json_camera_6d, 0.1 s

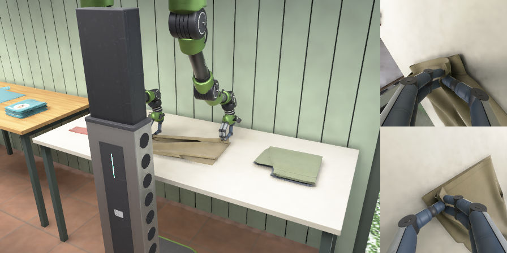R 199 70 1925, -23 97 -9, -66 -22 -72, 0, tips 0 -6 142, 12 8 145, -12 7 145. L -225 52 1988, -26 95 -14, 74 30 60, 0, tips 0 6 142, 12 -8 145, -12 -9 145. Base. Camera 856, -2 -92 -39
{"right": {"position": [0.199, 0.070, 1.925], "rotation": [0.718, 0.112, -0.687, -0.656, -0.222, -0.721], "gripper": 0.000, "thumb": [0.000, -0.006, 0.142], "index": [0.012, 0.008, 0.145], "middle": [-0.012, 0.007, 0.145]}, "left": {"position": [-0.225, 0.052, 1.988], "rotation": [-0.617, -0.054, 0.785, 0.741, 0.295, 0.603], "gripper": 0.000, "thumb": [0.000, 0.006, 0.142], "index": [0.012, -0.008, 0.145], "middle": [-0.012, -0.009, 0.145]}, "base": [0.000, 0.000, 0.000]}

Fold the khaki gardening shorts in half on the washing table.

{"right": {"position": [0.200, 0.069, 1.925], "rotation": [0.717, 0.114, -0.688, -0.659, -0.210, -0.722], "gripper": 0.000, "thumb": [0.000, -0.010, 0.143], "index": [0.012, 0.010, 0.145], "middle": [-0.012, 0.010, 0.145]}, "left": {"position": [-0.225, 0.051, 1.989], "rotation": [-0.613, -0.055, 0.788, 0.750, 0.273, 0.602], "gripper": 0.000, "thumb": [0.000, 0.010, 0.143], "index": [0.012, -0.010, 0.145], "middle": [-0.012, -0.011, 0.145]}, "base": [0.000, 0.000, 0.000]}
